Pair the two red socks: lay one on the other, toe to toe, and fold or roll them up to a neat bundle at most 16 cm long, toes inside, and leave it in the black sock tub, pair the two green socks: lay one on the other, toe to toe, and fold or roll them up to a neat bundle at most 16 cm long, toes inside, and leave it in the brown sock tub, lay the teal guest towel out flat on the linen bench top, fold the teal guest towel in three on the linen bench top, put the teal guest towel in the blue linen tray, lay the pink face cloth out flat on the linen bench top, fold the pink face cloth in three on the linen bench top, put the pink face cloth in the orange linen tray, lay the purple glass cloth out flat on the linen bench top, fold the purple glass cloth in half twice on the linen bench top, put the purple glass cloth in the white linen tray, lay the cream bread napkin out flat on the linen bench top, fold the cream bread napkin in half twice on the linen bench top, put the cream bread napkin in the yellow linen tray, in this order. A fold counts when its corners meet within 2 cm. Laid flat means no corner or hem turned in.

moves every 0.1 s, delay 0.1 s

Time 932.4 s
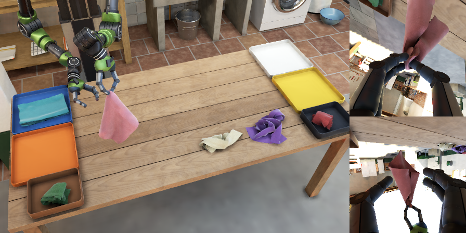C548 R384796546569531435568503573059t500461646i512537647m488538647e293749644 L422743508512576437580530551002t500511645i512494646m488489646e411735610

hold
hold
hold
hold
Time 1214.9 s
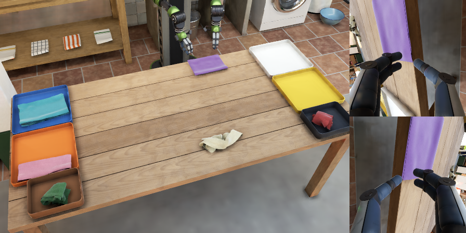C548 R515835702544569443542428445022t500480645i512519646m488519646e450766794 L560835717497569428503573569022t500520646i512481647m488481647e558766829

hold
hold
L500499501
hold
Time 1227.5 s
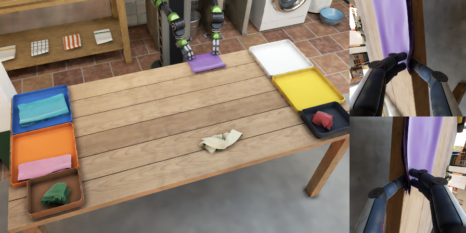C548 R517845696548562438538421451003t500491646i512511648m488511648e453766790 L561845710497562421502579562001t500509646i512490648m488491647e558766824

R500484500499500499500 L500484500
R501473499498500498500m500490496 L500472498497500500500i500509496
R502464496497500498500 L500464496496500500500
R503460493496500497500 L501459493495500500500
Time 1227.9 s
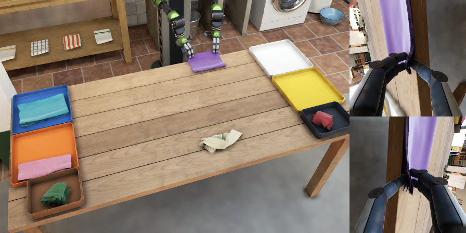C548 R518840696549561437537420452002t500491646i512511648m488511648e452766791 L562840710497560420502580560000t500509646i512491648m488492647e558766825

R504458489496500497500 L503459490495500500500
R504459485496500497500 L505459485495500500500
R505460481496500497500 L506460482495500500500
R506461479496500497500 L506461480495500500500
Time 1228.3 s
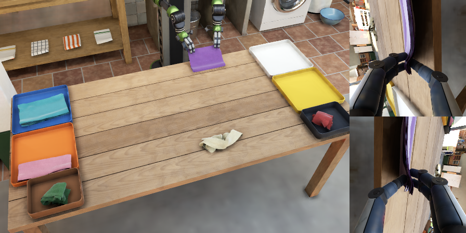C548 R519827692550557435534418455002t500491646i512511648m488511648e451766793 L563827706497556417502583556000t500509646i512492647m488492647e558766827

R506462479496500497500 L506462479495500500500
R507463478496500497500 L506462478496500500500
R507463477 L507463477496500500500
R508464475497500498500 L508464475496500500500
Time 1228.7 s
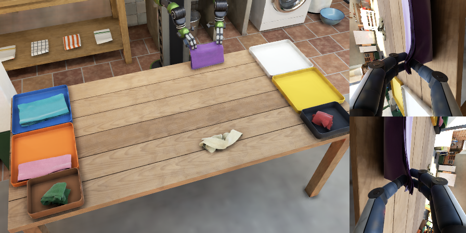C548 R521815685552552433532415458002t500492646i512511648m488511648e453766790 L565815699497552415502585552000t500509646i512492647m488492647e558766824

R508466474497500498500 L509466474496500500500
R508469474497500498500 L508469473496500500500
R507472475497500498500 L508472475
R506477479 L506478479498500500500
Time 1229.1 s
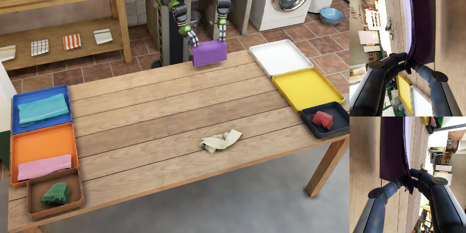C548 R524804676553549431530413461002t500492646i512511648m488511648e456766784 L568804690496549413502587549000t500509646i512492647m488492647e559766817

R504482484498500499500 L505483484498500500500
R503489490 L503490491
hold
hold
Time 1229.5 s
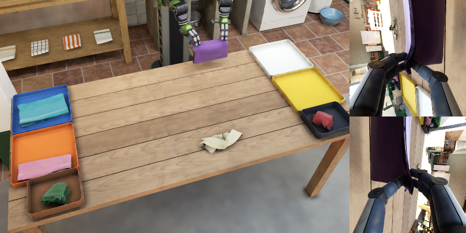C548 R526799671554547430529412463002t500492646i512511648m488511648e459766779 L569799685496547412502588547000t500509646i512492647m488492647e560765812

hold
hold
L500499501
hold
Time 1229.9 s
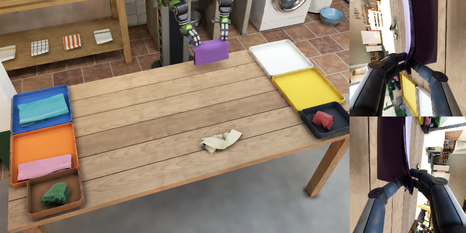C548 R526799671554547430529412463002t500492646i512511648m488511648e459765779 L569799685496547412502588547000t500509646i512492647m488492647e560765811

hold
hold
B500502500
B502507500
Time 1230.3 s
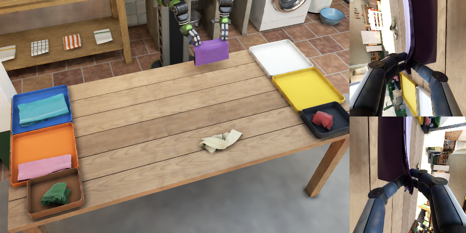C548 R526799671554547430529412463002t500492646i512511648m488511648e459765779 L569799685496547412502588547000t500509646i512492647m488492647e560765811

B504515500
B505524499
L504500501500500501500 B507532499
B509539500
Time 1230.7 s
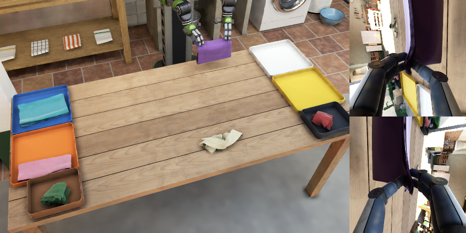C548 R533799671554547430529412463002t500492646i512511648m488511648e466765779 L576799685496547412503588547000t500509646i512492647m488492647e566765812

B510545500
B511550499
B512555499
B513560499
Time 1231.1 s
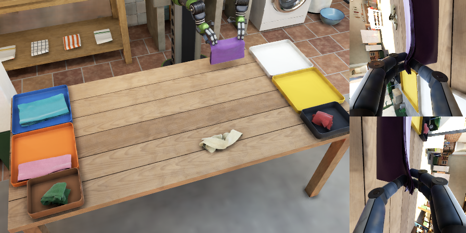C548 R554799673554547430529412463002t500492646i512511648m488511648e485765781 L598799687496547412502588547000t500509646i512492647m488492647e586765814

B514563499
B515565499
B515567499
B515568499
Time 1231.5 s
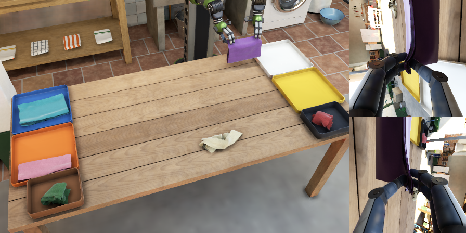C548 R582799676553547430529412463002t500492646i512511648m488511648e513765784 L626799690496547412502588547000t500509646i512492647m488492647e614765816

B515567499
B515565499
B514562499
B513558499
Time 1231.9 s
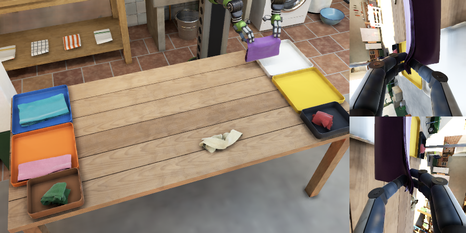C548 R612799679553547430529412462002t500492646i512511648m488511648e543765787 L656799693495547412502588547000t500509646i512492647m488492647e644765819

B512554499
B511549499
B509543499
B508536499
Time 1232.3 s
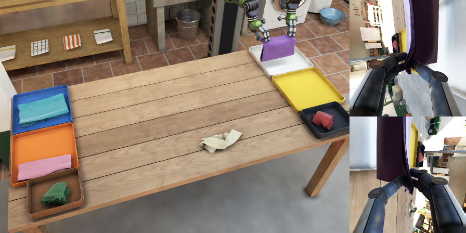C548 R636799681553547429529412462002t500492646i512511648m488511648e567765789 L679799694495547412502588547000t500509646i512492647m488492647e668765821

B506528500
B505521500
B503513500
hold
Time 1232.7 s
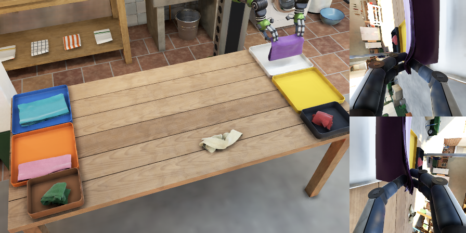C548 R647799682553547429529412462002t500492646i512511648m488511648e581765791 L691799695495547412502588547000t500509646i512492647m488492647e682765822

hold
hold
hold
hold
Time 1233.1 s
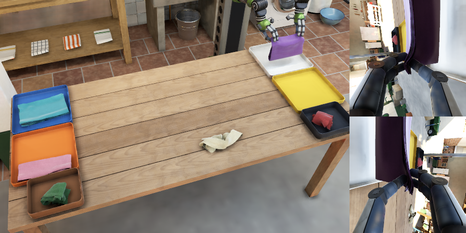C548 R647799682553547429528412462002t500492646i512511648m488511648e582765791 L690799695495547412503588547000t500509646i512492647m488492647e683765822

hold
hold
hold
hold
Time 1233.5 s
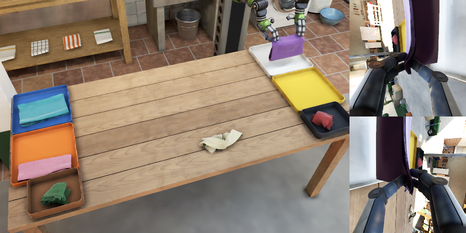C548 R647799682553547429528412462002t500492646i512511648m488511648e582765790 L691799695495547412502588547000t500509646i512492647m488492647e683765822

hold
hold
hold
hold
R504500497 L503501498
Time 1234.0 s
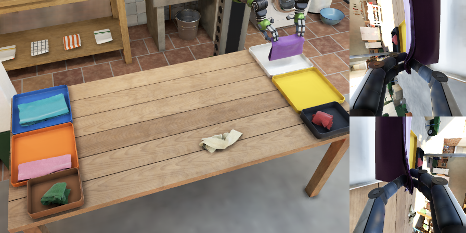C548 R647799682553547429528412462002t500492646i512511648m488511648e582765791 L691799695495547412502588547000t500509646i512492647m488492647e683765822

R507502492500499500500 L507502494501499500500
R512506486501499501500 L511505489
R514509482502498501500 L514509485502498500500
R515513480502498502500 L515514483502498500500
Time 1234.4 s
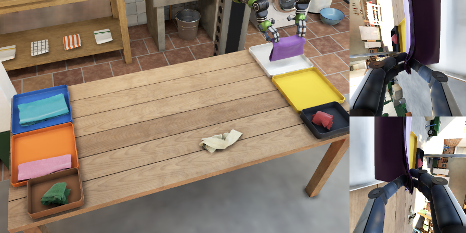C548 R649800680553547430529412462002t500492646i512511648m488511648e584765788 L693800694496548412502588548000t500509646i512492647m488492647e684765820

R513517480502498502500 L513518484503498500500
R510521483503499502500 L510522485504499499500
R506524487504499503500 L506525488505499499500
R503526494505500504500 L502526495507499499500
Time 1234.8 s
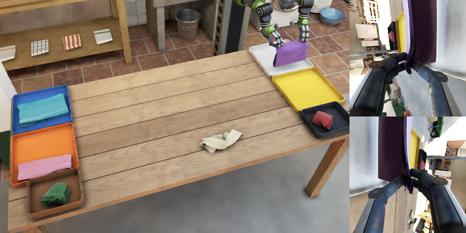C548 R654805673554550432532414461002t500492646i512511648m488511648e588763780 L697805688497550414501586550000t500509646i512492647m488492647e685764813

R500526502506500505500 L499526502507500500500
R497525512506500505500 L496524511508500500500
R494521518506500505500 L494522518507500500500
R493520522506500504500 L493520522507500499500
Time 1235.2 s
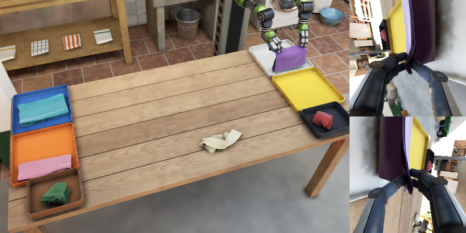C548 R654814672551557436536418456002t500492646i512511648m488511648e590762776 L697814688498557418501582557000t500509646i512492647m488492647e685763809

R492519523506500504500 L493520524507500499500
R492520524506500505500 L493519524508500500500
R492520524506500505500 L493520524508500500500
R493520524506500505500 L492520523508500500500
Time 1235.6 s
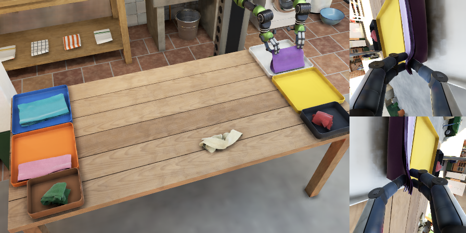C548 R652821679548563440540423450002t500491646i512511648m488511648e589763779 L695821695498563422502578563000t500509646i512492647m488492647e685763812

R492520524506500505500 L492520523508500500500
R492521523506500505500 L492520523507500499500
R492521523506500505500 L492520523507500499500
R493521523506500504500 L493521523508500500500
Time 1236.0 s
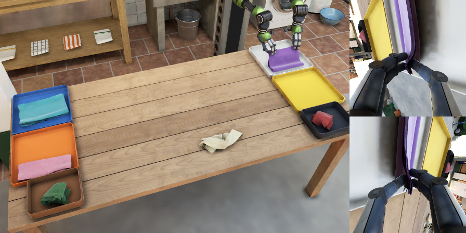C548 R649828687545570444544428446002t500491646i512511648m488511648e588763782 L693828702498570428502572570000t500509646i512492647m488492647e684764815

R493520522506500504500 L493521522508500500500
R493520521505500504500 L493520521507500500500
R494518519505500504500 L493519519507500500500
R495515516504500504500 L495515516505500500500
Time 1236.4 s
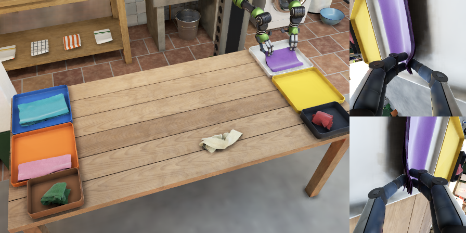C548 R647835694541575449547434441002t500491646i512510648m488511648e587764784 L690835709498575434502566575000t500509646i512492647m488492647e683765817

R496511512503500503500 L496511512504500500500
R497507508502500502500 L498507508
hold
hold
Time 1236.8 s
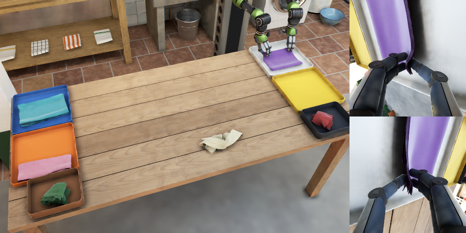C548 R646839698538579452549438439002t500491646i512510648m488510648e587764785 L689839713498578438502562578000t500509646i512492647m488492647e683765818

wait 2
L500498501
Rt500505497i500495497m500495497 Lt500496498i500504498m500502498
Rt500495499i500503498m500503498 Lt500505499i500495499m500495499
Rt500489500i500508499m500508499 Lt500511500i500490500m500489500
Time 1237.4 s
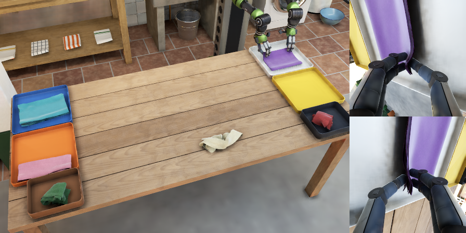C548 R645840698538579452550439438002t500491646i512510648m488510648e587764785 L689840713498579438502562579000t500509646i512491647m488492647e683765818

Rt500489500i500509500m500509499 Lt500511500i500489499m500489500
Rt500492500m500507500 Li500492500
Ri500503500 Li500497500m500497500
Rt500499500m500501500
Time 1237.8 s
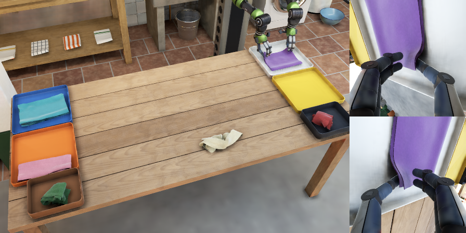C548 R645840698538579452550439438021t500480646i512518647m488518646e587764785 L689840713498579438502562579021t500520645i512482646m488482646e683765818

R500499501
hold
R500499502 L499499501
R498499506501500500500 L498498506501500500500
R496498512 L496498511
R494497519502500501500 L494497519502500500500
R492494524502500502500 L493494524503500499500
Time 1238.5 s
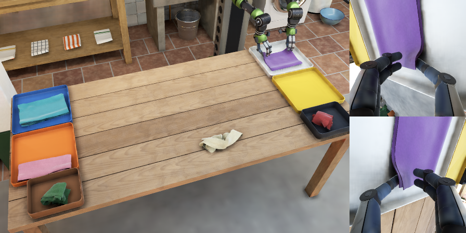C548 R645839700538579452550439438023t500479646i512519647m488519647e586764786 L688839714498579439502561579023t500521645i512481647m488481646e683765819

R492488524 L493488524
R493481520 L494482520
R495476515 L495477515500500500500
R497473510499500499500 L497473510499500500500
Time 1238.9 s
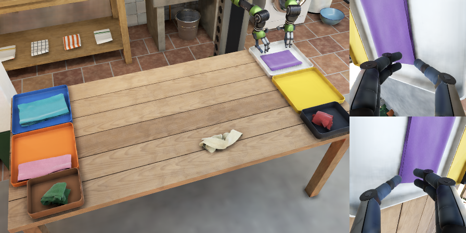C548 R643836707537581454551441437023t500479646i512519647m488519647e583765792 L686836721499581441502559581023t500521645i512481647m488481646e682766825

R498471507498500498500 L498471507497500501500
R499470505497500498500 L498470505496500500500
R499471504497500498500 L499471504496500500500
R499473503497500498500 L499473504496500500500
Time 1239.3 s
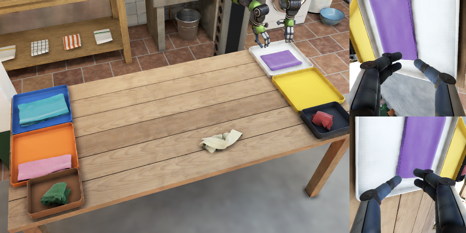C548 R642827709538579452550439438023t500479646i512519647m488519647e580766796 L685828724498579439502561579023t500521645i512481647m488481646e682766830

R499478502498500498500 L499478503
R500483501498500498500 L499483502498500500500
R500489501 L500489501
L500494500499500500500
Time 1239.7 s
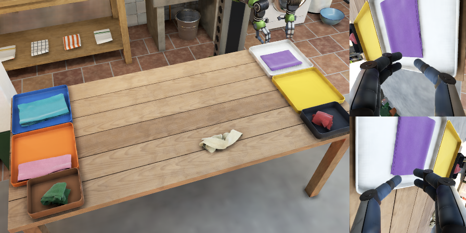C548 R642820710539577450548437440023t500479646i512519647m488519647e579766798 L685820725499577437502563577023t500521645i512481647m488481646e682766833

hold
hold
hold
B501498500
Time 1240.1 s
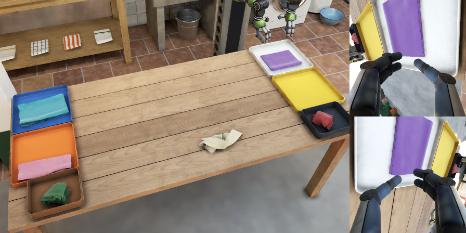C548 R642819710540577450548436440023t500479646i512519647m488519647e579766798 L685819725499577436502564577023t500521645i512481647m488481646e682766833

B502492500
B505483501
B507474501
B510466501
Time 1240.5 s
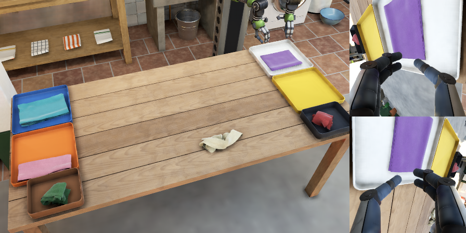C548 R639818707540577450548436440023t500479646i512519647m488519647e576766796 L682819722498577436501564577023t500521645i512481647m488481646e679766831

B512458501
B514452501
B515446501
B517441501
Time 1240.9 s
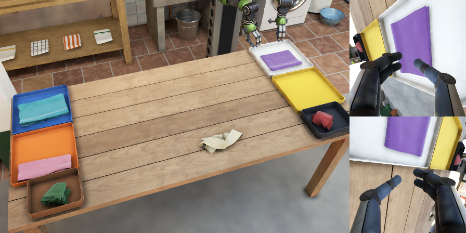C548 R621819696540577450548436440023t500479646i512519647m488519647e560766786 L665819711499577436502564577023t500521645i512481647m488481646e663766821

B518438501
B518436501
B518434502
B519434502
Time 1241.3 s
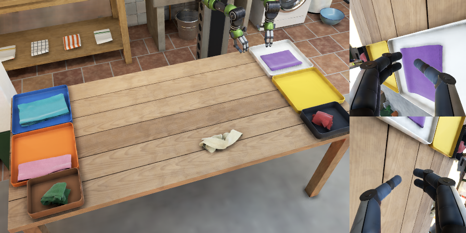C548 R598819680540577450548436440023t500479646i512519647m488519647e537766770 L641819695499577436501564577023t500521645i512481647m488481646e640766806

B519436501
B518438501
B517441502
B515446502
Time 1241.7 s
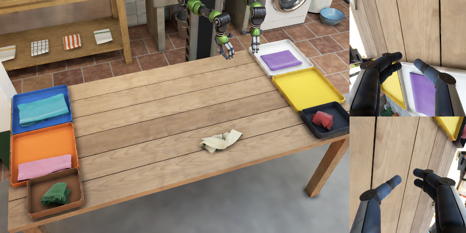C548 R574819663541577450549436441023t500479646i512519647m488519647e513766753 L617819679499577436501564577023t500521645i512481647m488481646e615766789

B513453501
B512459500
B510466501
L502500502 B507475501
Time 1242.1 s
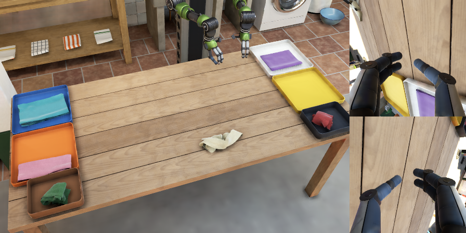C548 R557819652541577451549436441023t500479646i512519647m488519647e494766741 L600819667500577436501564577023t500521645i512481647m488481646e597766777

B505484500
B503492500
B502495500
B505491500
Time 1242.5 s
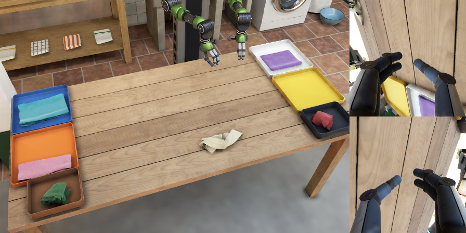C548 R552819648541577451549436441023t500479646i512519647m488519647e487766736 L595819664500577436501564577023t500521645i512481647m488481646e590766773

B511482500
B517473500
B521465500
B525458500
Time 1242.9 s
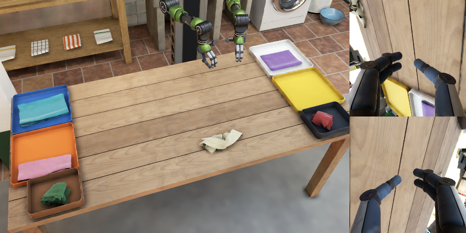C548 R546818641540577450549436441023t500479646i512519647m488519647e482766729 L589818657499577436500564577023t500521645i512481647m488481646e584766766

B529452500
B531448501
B533446501
B534444500
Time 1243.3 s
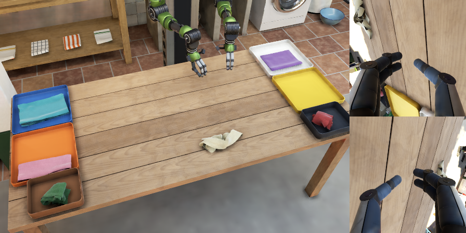C548 R529819621541577451549436441023t500479646i512519647m488519647e466766711 L572819637500577436500564577023t500521645i512481647m488481646e569766748

B535443500
B534444500
B532446500
B530450500
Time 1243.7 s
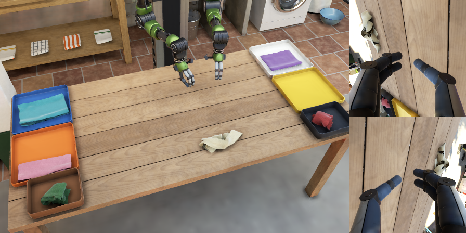C548 R510819599541577451549436441023t500479646i512519647m488519647e448766689 L553819614500577436500564577023t500521645i512481647m488481646e550766726

B528455500
B524461500
B519468500
B514476500
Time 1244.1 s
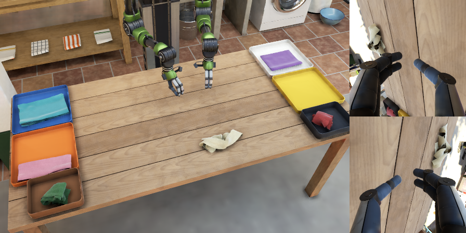C548 R495819582541577451549436441023t500479646i512519647m488519647e432766671 L539819597500577436501564577023t500521645i512481647m488481646e535766708

B510484500
B505492500
hold
hold
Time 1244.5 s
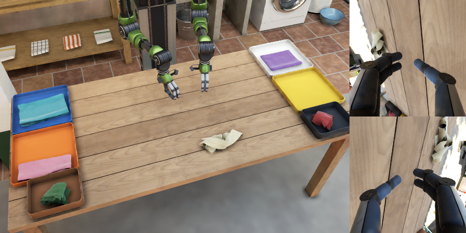C548 R491819576541577451549436441023t500479646i512519647m488519647e426766664 L534819592500577436501564577023t500521645i512481647m488481646e529766701

hold
hold
hold
hold
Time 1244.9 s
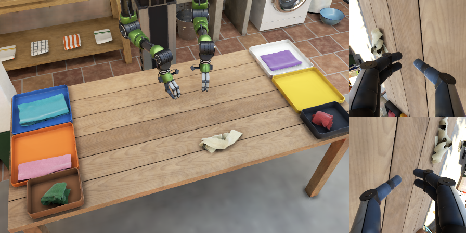C548 R492818577541577451549436441023t500479646i512519647m488519647e427766664 L535819593500577436500564577023t500521645i512481647m488481646e529766701

hold
hold
hold
R494494499497496500500t500494500i500507500m500507500 L503491498498505498500t500507500i500493500m500493500
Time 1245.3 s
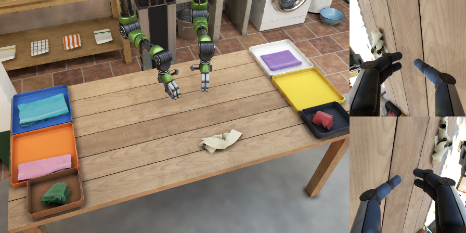C548 R491819577541577451549436441023t500479646i512519647m488519647e427766664 L534819592500577436500564577023t500521645i512481647m488481646e529766701

R487488495495491501500t500485500i500515500m500515500 L507483494495510496500t500515500i500485500m500484500
R480479490492485502500t500478500i500523500m500522500 L512475488493517493500t500522500i500477500m500477500
R477473485490480503500t500481500i500520500m500519500 L515471483492521491500t500519500i500481500m500481500
R476469482489477504500 L517468479492524489500m500488500
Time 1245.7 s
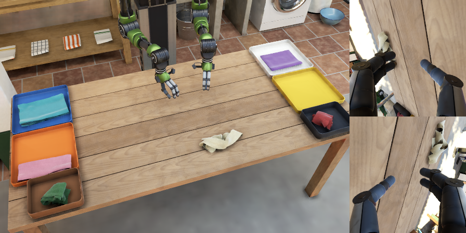C548 R488814575545574451556433450056t500463646i512536647m488535647e425766665 L537814590495574433513567573056t500538646i512464647m488464647e529766701

R477467480488476506500 L518467477493525487500t500505500
R479466479489476508500 L518467477494526486500
R481466479489475509500 L519467476495526485500
R484466479489474510500 L519467475496526484500i500499500
